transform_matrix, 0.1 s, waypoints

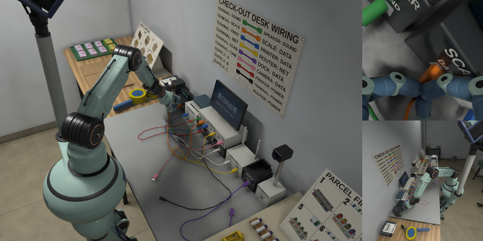R 571 378 29, 59 -2 -81, 29 -93 23, 1, tips 0 -10 131, 6 3 128, -8 6 132. Base. Camera -78 -919 1112, 36 68 -63, 88 -47 0
matrix: 0.758 0.286 0.587 0.571 0.366 -0.930 -0.020 0.378 0.540 0.230 -0.810 0.029; gripper: 0.001; thumb: 0.000 -0.010 0.131; index: 0.006 0.003 0.128; middle: -0.008 0.006 0.132
base: 0.000 0.000 0.000

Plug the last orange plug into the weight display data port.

matrix: 0.751 0.297 0.590 0.572 0.373 -0.928 -0.009 0.378 0.544 0.227 -0.808 0.029; gripper: 0.000; thumb: 0.000 -0.003 0.128; index: 0.002 0.001 0.126; middle: -0.001 0.000 0.127
